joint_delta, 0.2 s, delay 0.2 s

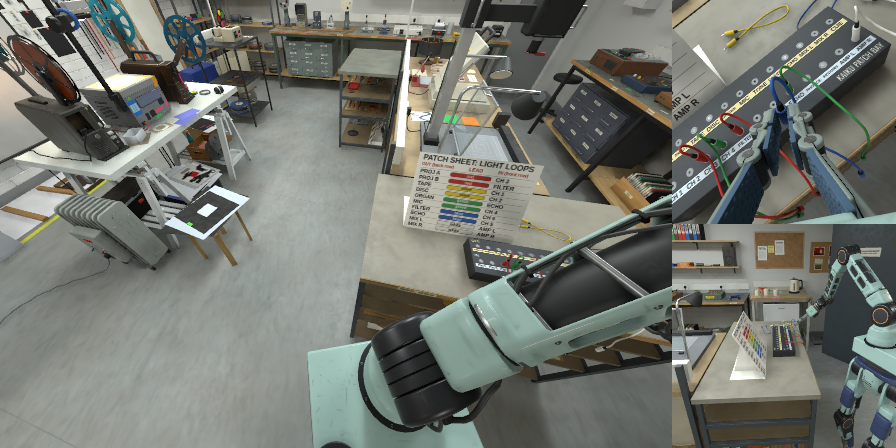R joints 81 41 -15 108 97 42 -125, 159 -605 1013, 54 -48 -69, -73 -68 -9, 10. Torso joints 456. Base. Camera -3 123 1589, 64 -10 -76, -16 -99 0

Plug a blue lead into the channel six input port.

R478569530456601507356490
